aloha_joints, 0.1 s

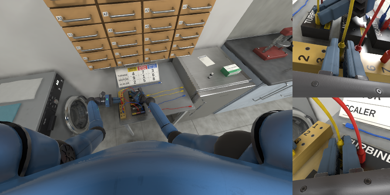R joints -24 8 77 58 -29 116, 579 112 54, 60 73 -33, 77 -64 0, 12. L joints 27 16 63 72 -102 75, 513 201 54, 18 -95 -25, -98 -18 0, 13. Torso joints 624. Base. Camera 98 -3 794, 50 -2 -86, -4 -100 0
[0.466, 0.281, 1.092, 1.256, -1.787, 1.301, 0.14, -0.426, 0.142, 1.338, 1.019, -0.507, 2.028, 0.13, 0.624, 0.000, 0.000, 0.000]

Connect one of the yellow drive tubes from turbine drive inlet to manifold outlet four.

[0.468, 0.282, 1.093, 1.255, -1.791, 1.303, 0.29, -0.423, 0.142, 1.336, 1.026, -0.508, 2.022, 0.29, 0.624, 0.000, 0.000, 0.000]
